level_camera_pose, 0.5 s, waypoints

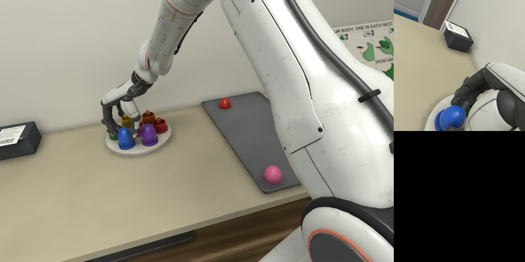R -269 456 712, -6 100 -1, -94 -5 33, 37, tips 21 34 176, 34 93 178, 9 92 178, -14 61 79, -31 59 72. Base. Camera 521, -3 55 84, 100 6 0
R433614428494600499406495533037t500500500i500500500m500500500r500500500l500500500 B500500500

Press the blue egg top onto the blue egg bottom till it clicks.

R433612428494600498406495533022t501512498i499493498m500495498r499500500l501500500
